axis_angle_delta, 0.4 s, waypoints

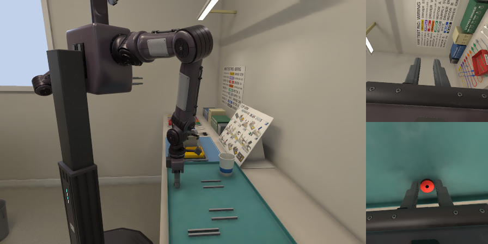R 133 -395 883, 0 -1 -100, -68 -73 0, 32. L 446 262 1258, 94 -35 0, 1 0 -100, 24. Base. Camera -413 -919 1349, 72 65 -26, 67 -74 2

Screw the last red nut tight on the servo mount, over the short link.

right position: 0.0 0.0 0.1; rotation: 0.41 0.91 0.05 0.1; gripper: 2.1
left position: 0.0 0.0 0.0; rotation: -0.99 -0.10 0.08 0.1
base: 0.0 0.0 0.0
